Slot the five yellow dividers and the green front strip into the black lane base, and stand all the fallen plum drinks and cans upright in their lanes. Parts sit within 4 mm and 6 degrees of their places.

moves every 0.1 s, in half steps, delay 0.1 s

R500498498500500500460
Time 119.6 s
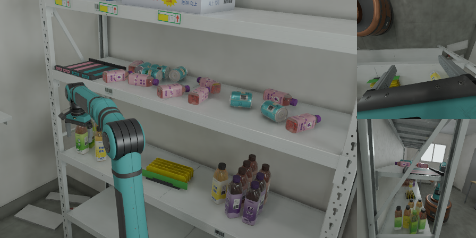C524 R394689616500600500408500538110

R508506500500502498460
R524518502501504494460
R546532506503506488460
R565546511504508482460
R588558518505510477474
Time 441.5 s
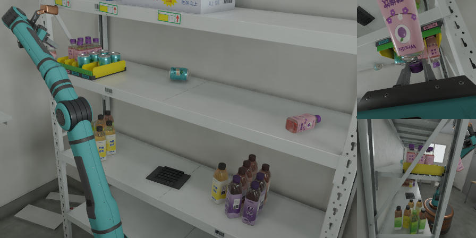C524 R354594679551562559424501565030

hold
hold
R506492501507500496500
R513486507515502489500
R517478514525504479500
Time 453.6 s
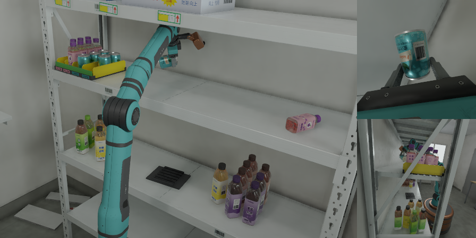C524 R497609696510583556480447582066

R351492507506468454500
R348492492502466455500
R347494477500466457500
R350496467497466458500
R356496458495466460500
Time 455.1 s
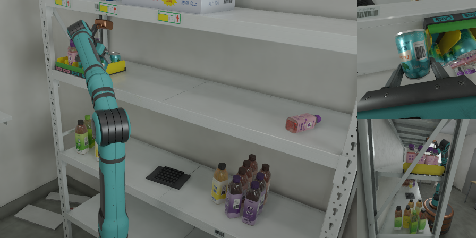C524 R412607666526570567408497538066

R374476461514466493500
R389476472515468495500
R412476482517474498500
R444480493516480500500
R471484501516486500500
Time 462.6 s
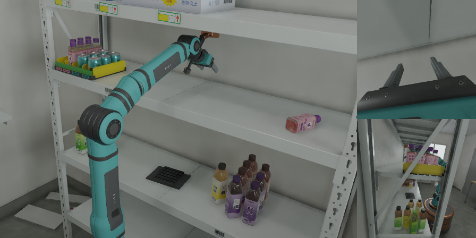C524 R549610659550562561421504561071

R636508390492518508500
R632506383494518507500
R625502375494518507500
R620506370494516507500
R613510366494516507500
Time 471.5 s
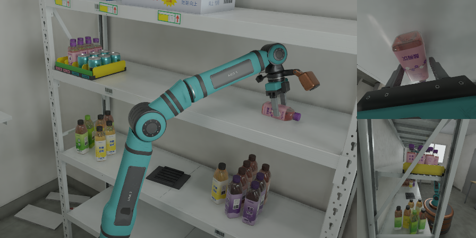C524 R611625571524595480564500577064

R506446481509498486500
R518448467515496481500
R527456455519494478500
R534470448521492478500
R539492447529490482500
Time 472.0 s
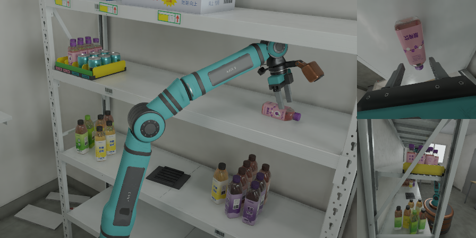C524 R614615566534593489561487578064

R542508450534490485500
R539516458544488488500
R530514470548486488500
R515502479552486489500
R506486485554488490500
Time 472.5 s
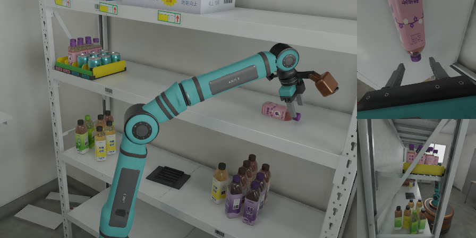C524 R623618558542589518552460575064

R496468489552490487500
R490454490546492486500
R488452491536494486500
R489458493527496488500
R493474496
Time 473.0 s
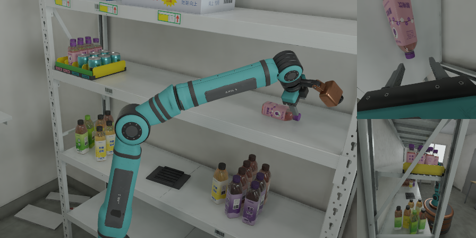C524 R622611555547574549543433561064

R495486497
hold
hold
R500506502494500507487
R501516504489498514500
R502526509485498521500
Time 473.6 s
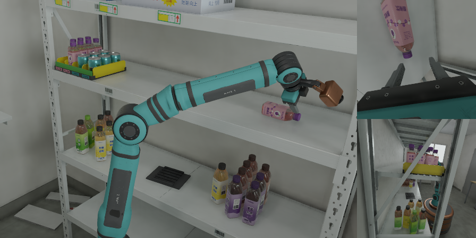C524 R622609555548571552541430558060

R502530511482498525500
R502530511480500526500
R502530511480498526500
R502530509480498526500
R500530508480498526500
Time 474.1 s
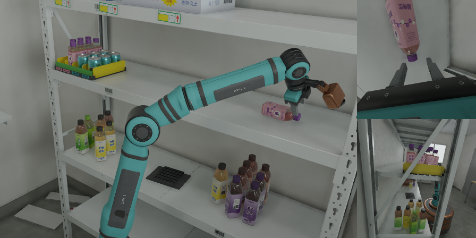C524 R623616558534584542551446567051

R500530508480498526500
R502528509480500524500
R502530509482500523500
R501528506485500519500
R499528504488498516500
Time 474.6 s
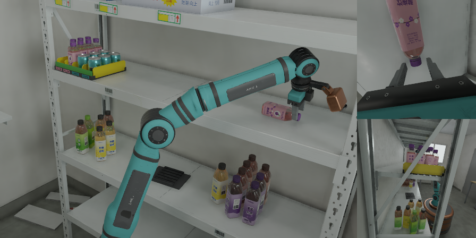C524 R624622560518594530559466573051

R499524504
R499518504
hold
hold
hold
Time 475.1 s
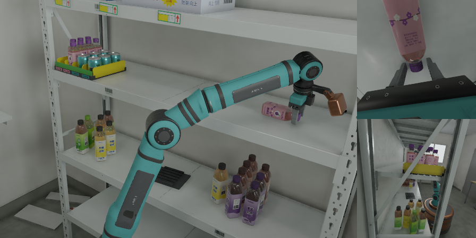C524 R625628561511596525560474575051

hold
R496496499500500500460
R496496499500500500460
R496496499500500500460
R496498499500500500490
R496492499500500500490
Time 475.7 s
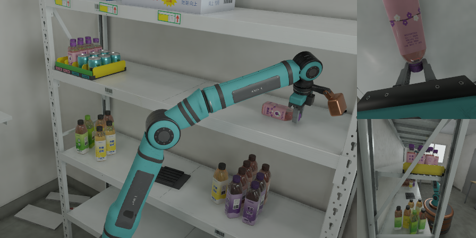C524 R624628561511596525560474575030

R497482497500500500490
R497470503500500498500
R495462513501500494500
R492456527503500488500
R488450544504498482500
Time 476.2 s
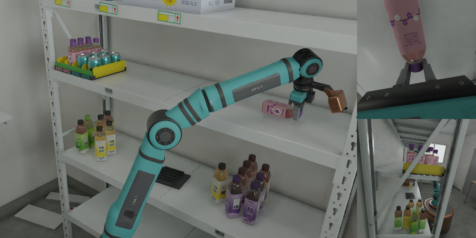C524 R625625562512596524560473576030

R486450552505498481500
R485456554505498481500
R489470540503498486500
R492480525
R494490509503500497500
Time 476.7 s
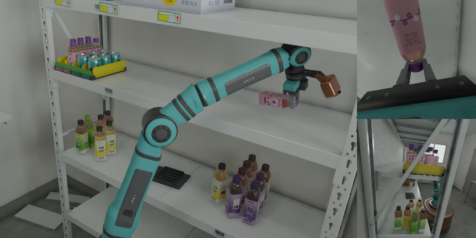C524 R623616571524594526555465576030

R496494501
hold
hold
hold
R492488519503500497500
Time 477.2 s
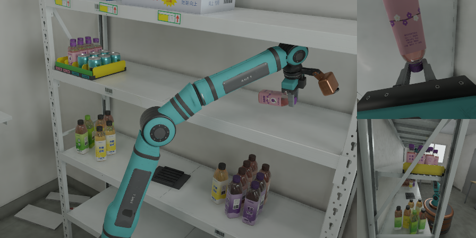C524 R622615573526593527554463575030

R482480541504498491500
R473472572504498482500
R465470597505496479500
R455478617507496477500
R441488630509496479500
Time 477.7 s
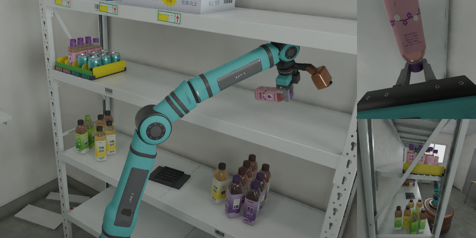C524 R619612583533590528550458576030

R421496636510496482500
R403498636511496486500
R386496630510496490500
R373494623512494493500
R357492611512494494500
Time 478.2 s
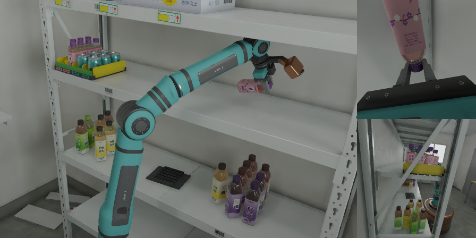C524 R604612611544583534543448574030

R344492599512494494500
R336492589509494496500
R333492583509492498500
R332492570508492500500
R333492558508492500500
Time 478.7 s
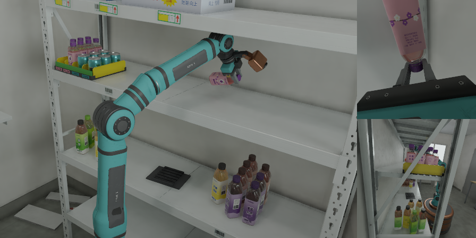C524 R573611632546579540537441572030

R330494543508492500500
R329498530508492500500
R326504515506490501500
R323508500503490503500
R320510487501490504500
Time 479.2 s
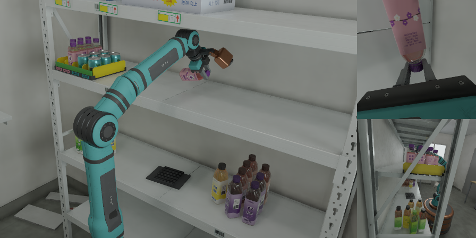C524 R538611641546576546532438571030

R321506477501490504500
R332494465499490504500
R346480456499490504500
R363462452499492504500
R376448449
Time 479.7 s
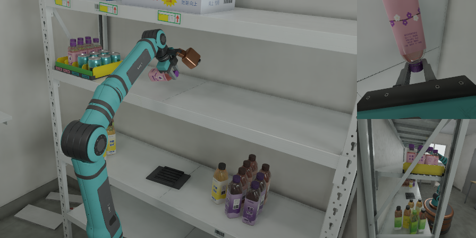C524 R502611637542576549528438573030

R386428441501494502500
R391412432504494501500
R396396425506492499500
R399384423507488497500
R401374432508484494500
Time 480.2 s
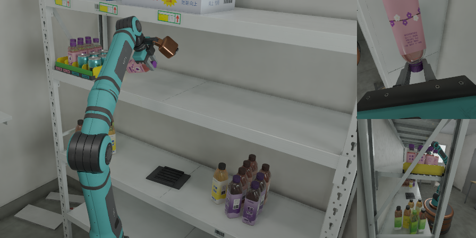C524 R478597624541576551524437574030

R402368445508478492500
R403372467507472487500
R403380492504466482500
R396394517503460478500
R386408539500454473500
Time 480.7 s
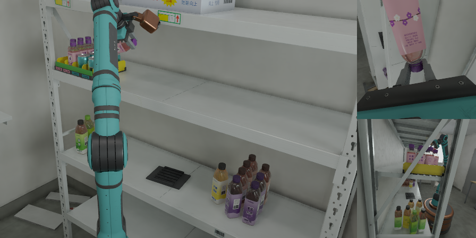C524 R458571614538570561507433574030

R373428559499450471500
R363444571497450469500
R354462579497452469500
R351476578495454468500
R351490578495456468500
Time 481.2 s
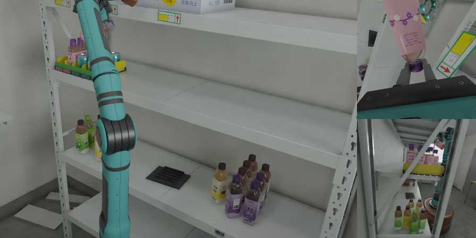C524 R432557626530564571467437571030

R352504579493458468500
R354518581493462470500
R356530582491464469500
R355542584490468471500
R357550584490470471500
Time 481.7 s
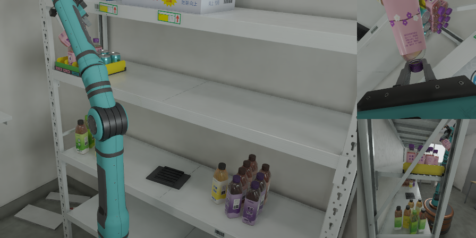C524 R402558643524562575435453559030

R360562583488472473500
R363568579488474473500
R372572575487478475500
R382572573487480475500
R400572569487484476500
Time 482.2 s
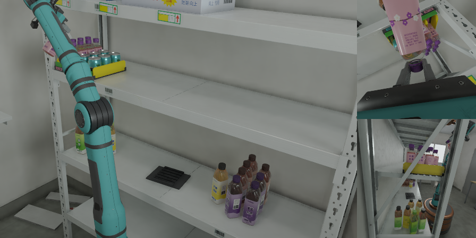C524 R372571661522563574416474548030

R415572565487486478500
R428570561488488481500
R439564558490490483500
R448558556493492486500
R457550552495494487500
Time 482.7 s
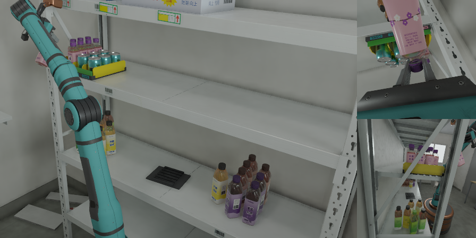C524 R354587676526566571409492540030

R470532540503496488500
R483514529509498490500
R493500513
hold
hold
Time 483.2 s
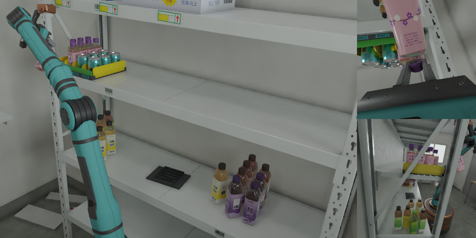C524 R347594684529562573407500538030

hold
hold
hold
hold
R503496495
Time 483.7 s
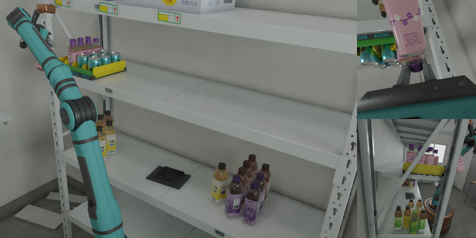C524 R347594685529562573407500538030

R507496496
hold
hold
hold
R501490502507498496500
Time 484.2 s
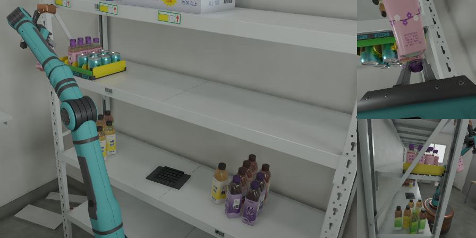C524 R348594685529562573407500538030

R501484513518498492500
R501476523530496486500
R501470531539494484500
R500466535543494483500
R500466535545494482500
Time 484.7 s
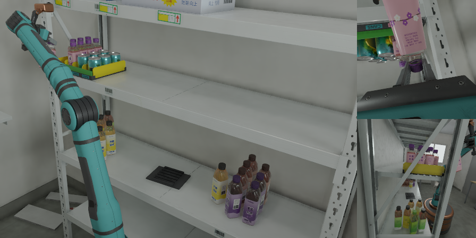C524 R348591689532549581407501536030

R500464535548494480500
R502464537548492480500
R505466540543492481500
R510472545539494484500
R521482550530496486500
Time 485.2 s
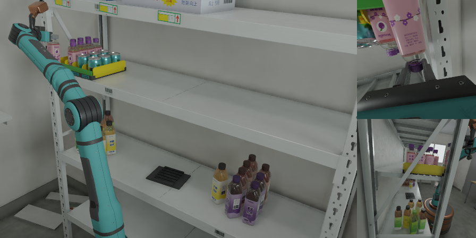C524 R348585697532515593405502532030

R529494552521498490500
R531510544512498494500
R528520531
R520526519500500500500
R518526512495500503500
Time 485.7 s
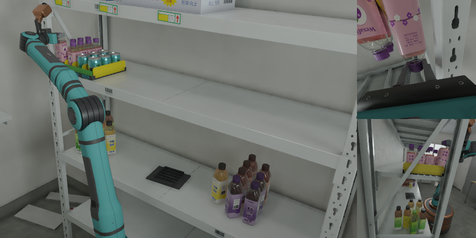C524 R353585708531499595405503531030

R514528511493500504500
R512526511492500506500
R510524510490500506500
R510522509490500506500
R509522506493500504500
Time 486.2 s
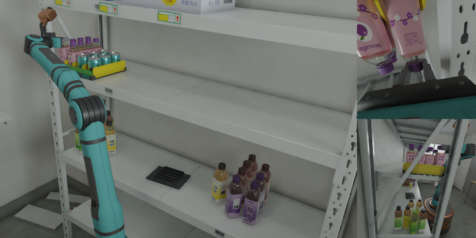C524 R355591711531505595405502531030

R507518504495500505500
R506510501
hold
hold
hold
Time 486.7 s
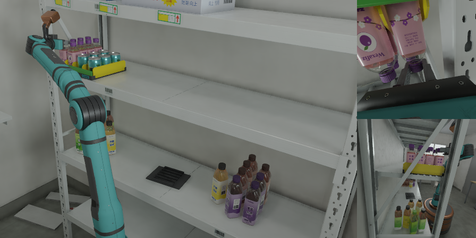C524 R357595712530509595405500530030

R500502498500500500515
R500502498500500500511
hold
hold
R498490489
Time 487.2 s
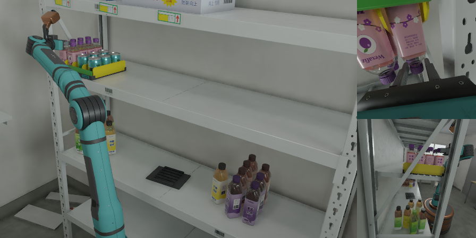C524 R356596713530509595405500530041

R495476476
R490462463
R488452452
R485452449
R484452447
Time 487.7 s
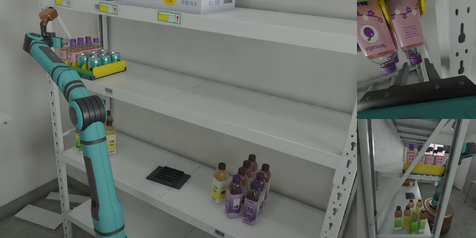C524 R355591708530509595405500530041

R478460446498500501500
R470472442495502503500
R456486434491502504500
R440498422486502507500
R426508411482500508500
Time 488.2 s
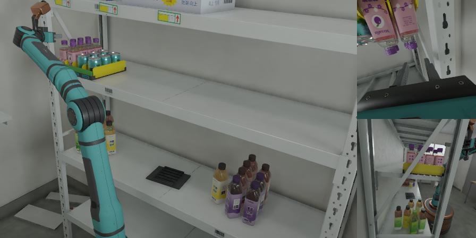C524 R349584697531512594405500531041

R416516401477500509500
R416518401476500507500
R426518405476500505500
R441514419481500504500
R458510435485498505500
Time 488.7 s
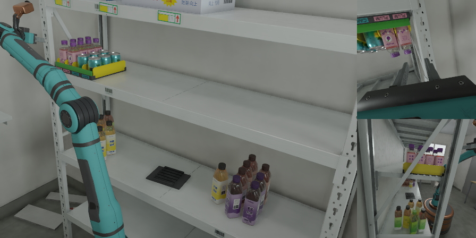C524 R333587678530527591405500531041

R472506454
R484504474494500501500
R495500487
hold
hold
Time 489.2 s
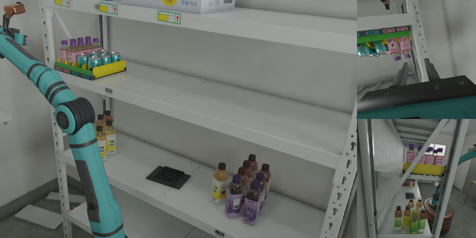C524 R327589669529535589405501531041

hold
hold
hold
hold
hold
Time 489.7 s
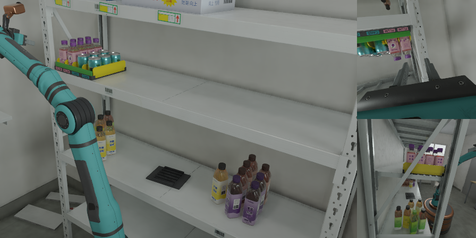C524 R327589669529535589405501531041

hold
hold
hold
hold
hold
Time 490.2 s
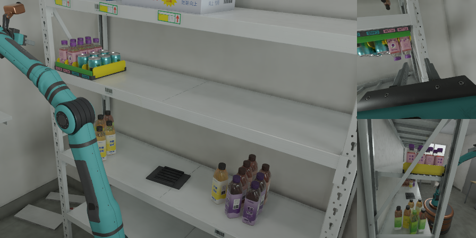C524 R327589669529535589405501531041

done
